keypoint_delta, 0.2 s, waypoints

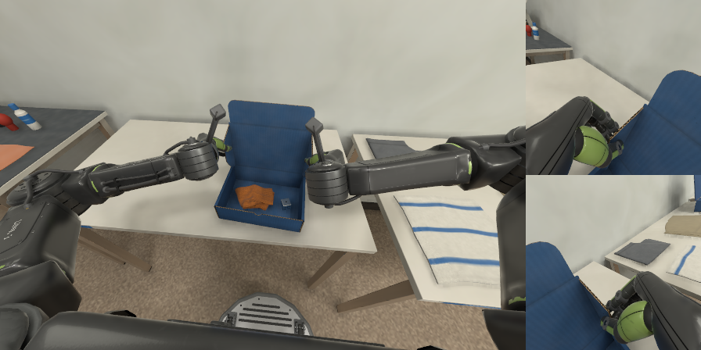R 147 356 378, -29 67 69, 92 0 39, 0, tips 19 33 124, 23 49 125, 4 45 123, -12 47 121, -27 49 109. L -117 355 437, 45 66 61, 81 0 -59, 0, tips 16 -37 124, 22 -53 126, 4 -49 125, -12 -47 122, -28 -90 109. Base. Head 5 48. Camera 1354, 0 75 67, 100 0 0

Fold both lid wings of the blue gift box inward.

R491504498501502499502502498t497515495i497488495m500500500r500500500l500500500 L506503489500502500492502504t500487495i499511496m500503498l500500500 B500500500
